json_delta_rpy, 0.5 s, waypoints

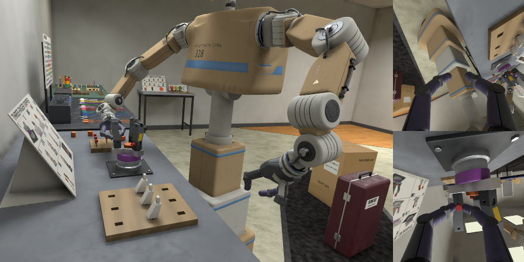R 404 -195 120, 21 95 -24, -95 25 18, 9, tips 0 -13 146, 0 13 146. L 271 418 117, -19 -67 -72, 74 -58 34, 26, tips 0 21 146, 0 -21 147. Base. Camera 816 793 422, -63 -74 -24, -77 63 8

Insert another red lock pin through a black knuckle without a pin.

{"right": {"position": {"x": 2.6, "y": 8.5, "z": 0.4}, "rotation": {"roll": 0.9, "pitch": -0.6, "yaw": 0.5}, "grip": 0.00, "thumb": {"thumb_x": 0.0, "thumb_y": 5.7, "thumb_z": -2.0}, "index": {"index_x": 0.0, "index_y": -8.7, "index_z": -3.0}}, "left": {"position": {"x": -0.1, "y": -0.2, "z": 0.0}, "index": {"index_x": 0.0, "index_y": 0.3, "index_z": -0.1}}}
